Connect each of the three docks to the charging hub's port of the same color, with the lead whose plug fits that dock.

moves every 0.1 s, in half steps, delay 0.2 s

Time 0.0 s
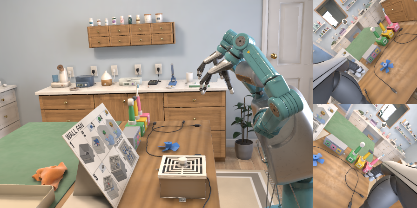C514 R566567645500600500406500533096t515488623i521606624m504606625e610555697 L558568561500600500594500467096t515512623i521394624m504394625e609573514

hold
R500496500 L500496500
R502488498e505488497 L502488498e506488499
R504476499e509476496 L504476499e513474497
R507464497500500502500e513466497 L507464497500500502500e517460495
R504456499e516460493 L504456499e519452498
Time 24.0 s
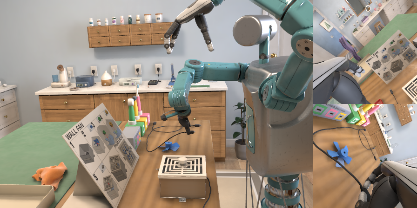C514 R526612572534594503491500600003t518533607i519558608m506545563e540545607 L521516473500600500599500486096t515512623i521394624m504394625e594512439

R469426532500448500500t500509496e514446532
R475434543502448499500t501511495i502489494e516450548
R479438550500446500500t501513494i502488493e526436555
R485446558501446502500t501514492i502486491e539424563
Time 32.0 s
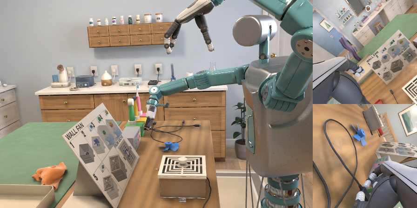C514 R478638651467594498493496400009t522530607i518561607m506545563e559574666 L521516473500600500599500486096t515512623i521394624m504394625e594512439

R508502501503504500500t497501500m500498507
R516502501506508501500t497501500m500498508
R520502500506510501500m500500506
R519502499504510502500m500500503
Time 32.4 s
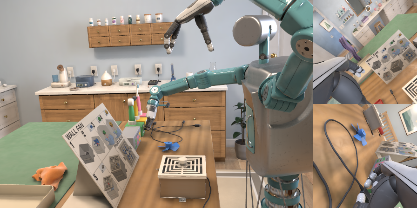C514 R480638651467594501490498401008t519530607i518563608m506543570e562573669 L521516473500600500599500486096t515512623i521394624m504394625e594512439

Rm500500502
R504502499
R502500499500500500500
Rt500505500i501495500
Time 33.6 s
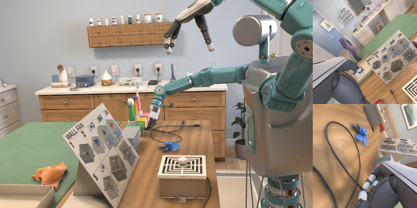C514 R482638651466594505485500401000t518536607i519554609m506543574e566572673 L521516473500600500599500486096t515512623i521394624m504394625e594512439

Rt501510494i502490493m500500498
Rt502517489i503484488m500500497
Rt502518489i504483488m500500497
Rt501515492i503485490m500500497
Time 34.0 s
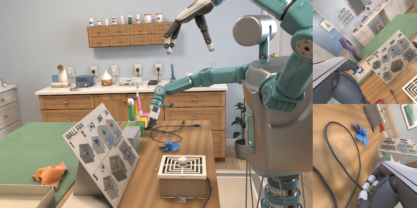C514 R482638651466594505485500401000t518538606i519552608m506543572e566572673 L521516473500600500599500486096t515512623i521394624m504394625e594512439

Rt501510495i502489493m500500497
Rt500507497i501492496m500500497
Rt500504498i501495497m500500497
Rt500504498m500501498
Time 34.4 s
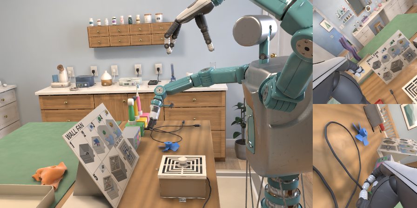C514 R482638651466594505485500401000t518538606i520552608m506543568e567572673 L521516473500600500599500486096t515512623i521394624m504394625e594512439

R497500500
R494500502
R491498502t500506497i500493496
R490498503t500507497
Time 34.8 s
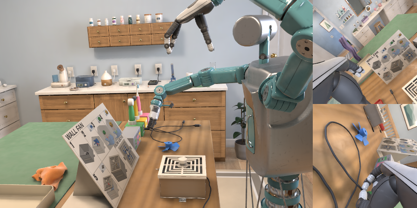C514 R482638651466594505485500401000t518537606i520552609m506544566e566572673 L521516473500600500599500486096t515512623i521394624m504394625e594512439

R487498502i501493495
R485496503t500504499i501495497m500500501
Rm500500502
R488496504t500505498m500500503
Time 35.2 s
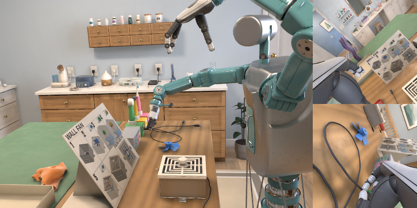C514 R482638652466594504486500401000t518537606i519552609m506544566e565572672 L521516473500600500599500486096t515512623i521394624m504394625e594512439

R486498505
R486498505t500506498i502494496
R486498505501502502500i502493496
R487500502t500507497i501492495
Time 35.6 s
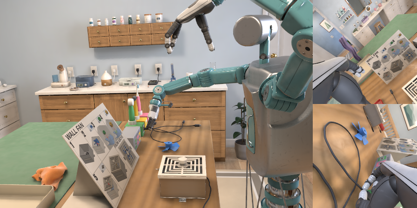C514 R481638652466594504486500401000t519537606i520552609m506544569e565572672 L521516472500600500599500486096t515512623i521394624m504394625e594512439

R488502501
R489500498
R486498498t499508496i501491494m500500499
R488496501
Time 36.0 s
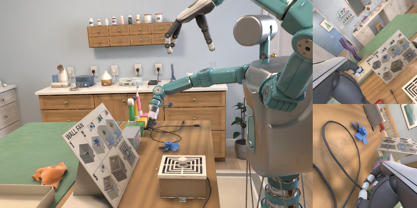C514 R481638652466594505485500401000t519537606i520552608m506544569e565572671 L521516473500600500599500486096t515512623i521394624m504394625e594512439

R488494504t500509496i502490494
R489496508
R487498509t500511495i502489493m500500499
R488498507
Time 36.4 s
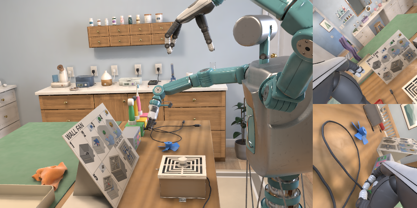C514 R481638651467594505486500401000t519537605i519552608m506544568e564572671 L521516472500600500599500486096t515512623i521394624m504394625e594512439

Rt500511495i502488492m500500498
Rt500512494i502487491
hold
hold
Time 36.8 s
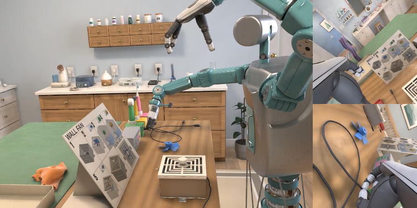C514 R481638652466594505485500401000t519538605i520553608m506544566e564572671 L521516472500600500599500486096t515512623i521394624m504394625e594512439

R491498504t501513493i503485490m500500499
R497498502
R502498499t500514493m500500499
R506498498t501515492i504484489
R509498498
